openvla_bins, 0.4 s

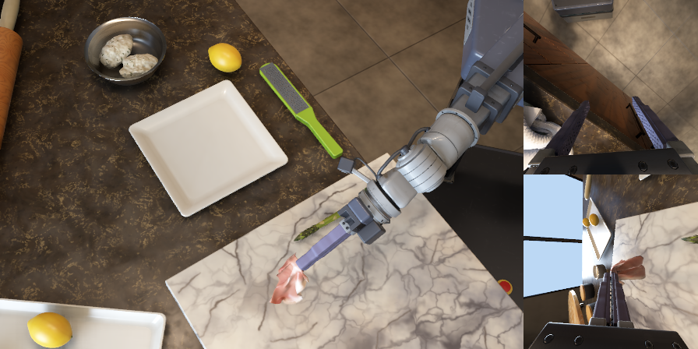R 72 143 1055, -74 64 22, 42 18 89, 2. L 710 518 993, -2 49 87, 97 20 -9, 80. Camera 1141, 2 -49 -87

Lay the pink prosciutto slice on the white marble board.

166 128 177 159 171 103 12 128 128 128 128 128 128 255
